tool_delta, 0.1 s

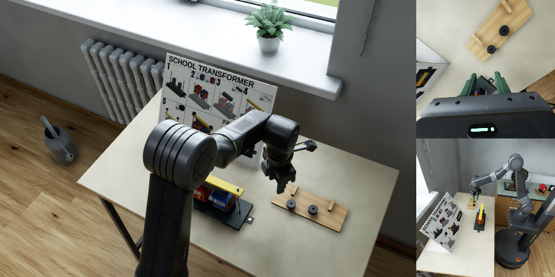R 105 975 622, -3 100 0, 33 1 -94, 41. Base. Camera 1110, -8 77 64, 100 10 0

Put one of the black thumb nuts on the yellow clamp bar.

R527514529499502483500
